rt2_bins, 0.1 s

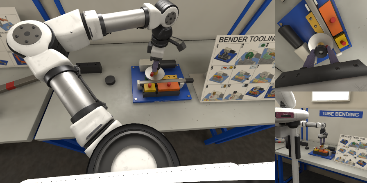R 643 -119 122, -1 1 -100, -94 33 1, 39. Base. Head -4 56. Camera 241 -5 513, 56 -4 -83, -7 -100 0

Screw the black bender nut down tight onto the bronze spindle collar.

0 128 128 128 128 129 85 195 128 128 128 128 128
